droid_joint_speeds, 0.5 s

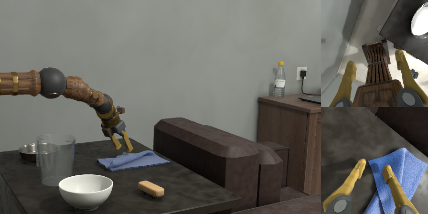R joints 96 55 55 55 -85 -41 -152, 610 -591 766, 44 -23 -87, -40 -91 3, 46. L joints 142 -12 43 84 -21 -61 52, 426 -59 951, 0 0 -100, 0 -100 0, 100. Torso joints 283. Camera -1024 -1191 1253, 95 26 -19, 27 -96 2

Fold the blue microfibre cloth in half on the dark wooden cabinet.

[-0.06, -0.03, 0.00, -0.04, 0.03, 0.05, -0.01, 0.54, 0.00, 0.00, 0.00, 0.00, 0.00, 0.00, 0.00, 0.00, 0.000]
